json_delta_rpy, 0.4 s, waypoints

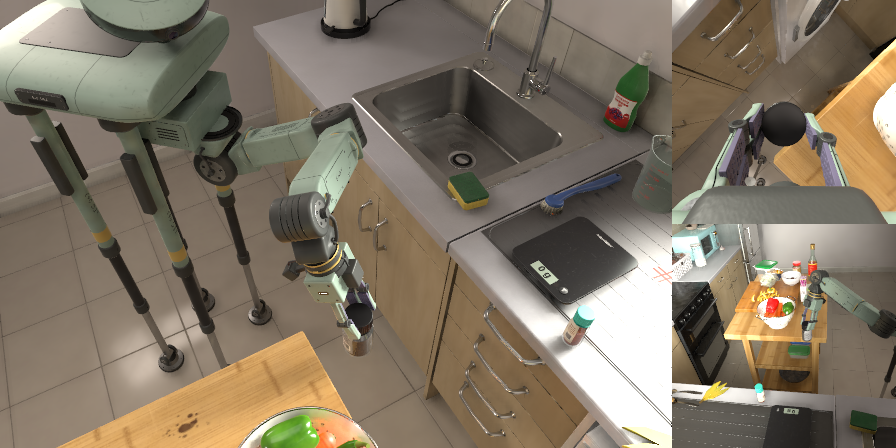R 674 -382 139, 34 0 -94, 0 -100 0, 49. Camera 811 -857 922, -22 64 -74, 96 29 -4

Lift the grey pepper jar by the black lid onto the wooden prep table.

{"arm": {"position": {"x": -93.4, "y": -83.8, "z": -9.4}, "rotation": {"roll": -0.1, "pitch": 0.1, "yaw": -0.1}, "grip": 0.33}}
